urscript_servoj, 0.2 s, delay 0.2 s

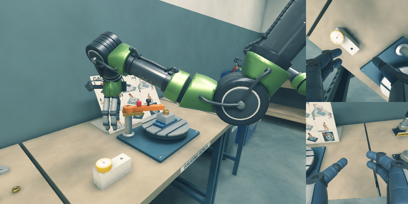R joints 27 -7 117 63 -90 47, 547 -275 241, 81 11 -57, 13 -99 0, 39, tips 0 -29 146, 12 27 146, -12 28 147. L joints 29 20 91 35 -97 117, 556 420 181, -5 3 -100, 73 -68 -5, 63, tips 0 41 145, 12 -39 147, -12 -39 147. Torso joints 801. Base. Camera 72 688 427, 70 -64 -31, -66 -75 3
servoj([0.4726, -0.1165, 2.0393, 1.0916, -1.5789, 0.8134]) # right
rq_move(176) # right
set_thumb([0.000, -0.029, 0.146]) # right
set_index([0.012, 0.027, 0.146]) # right
set_middle([-0.012, 0.028, 0.147]) # right
servoj([0.5069, 0.3406, 1.5930, 0.6146, -1.6856, 2.0392]) # left
rq_move(128) # left
set_thumb([0.000, 0.041, 0.145]) # left
set_index([0.012, -0.039, 0.147]) # left
set_middle([-0.012, -0.039, 0.147]) # left
set_torso([0.801])
set_base([0.000, 0.000, 0.0000])

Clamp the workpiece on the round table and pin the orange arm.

servoj([0.4721, -0.1158, 2.0384, 1.0908, -1.5781, 0.8138]) # right
rq_move(175) # right
set_index([0.012, 0.028, 0.146]) # right
servoj([0.6582, 0.3347, 1.4102, 0.6575, -1.7049, 1.6753]) # left
rq_move(127) # left
set_base([0.000, 0.000, 0.0004])
